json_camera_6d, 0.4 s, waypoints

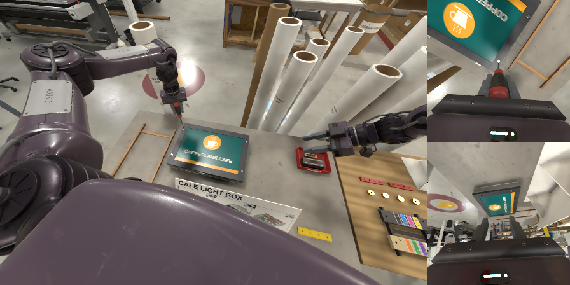R 350 6 534, -67 20 71, -31 80 -52, 47. L -184 -165 740, 0 54 84, -97 19 -12, 29. Base. Head 23 57. Camera 1630, 0 -54 -84
{"right": {"position": [0.350, 0.006, 0.534], "rotation": [0.670, 0.571, 0.474, -0.314, 0.797, -0.515], "gripper": 0.047}, "left": {"position": [-0.184, -0.165, 0.740], "rotation": [0.228, 0.822, -0.522, -0.974, 0.194, -0.121], "gripper": 0.029}, "base": [0.000, 0.000, 0.000], "head": [0.399, 0.999]}

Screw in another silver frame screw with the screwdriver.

{"right": {"position": [0.350, 0.006, 0.534], "rotation": [0.670, 0.571, 0.474, -0.315, 0.797, -0.515], "gripper": 0.047}, "left": {"position": [-0.184, -0.161, 0.741], "rotation": [0.227, 0.823, -0.521, -0.974, 0.192, -0.120], "gripper": 0.000}, "base": [0.000, 0.000, 0.000], "head": [0.399, 0.999]}
